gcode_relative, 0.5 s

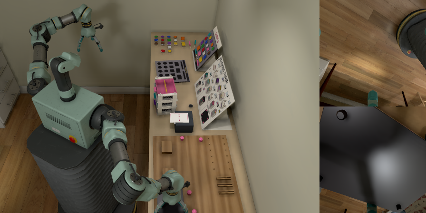R -20 -563 56, 0 0 -100, -86 -51 0, 142, tips 0 -82 146, 72 40 146, -71 39 146. L 561 328 309, 0 0 -100, 0 -100 0, 142, tips 0 82 147, 71 -41 147, -71 -41 147. Base. Camera -562 -766 1391, 60 31 -74, 48 -88 2

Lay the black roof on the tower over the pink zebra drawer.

T1 G91 G1 X15.1 Y9.0 Z57.4 A0.0 B0.0 C0.0 S132.7
T1 M100 (middle) 0.1 1.2 -0.2
T2 G91 G1 X-0.1 Y0.4 Z0.0
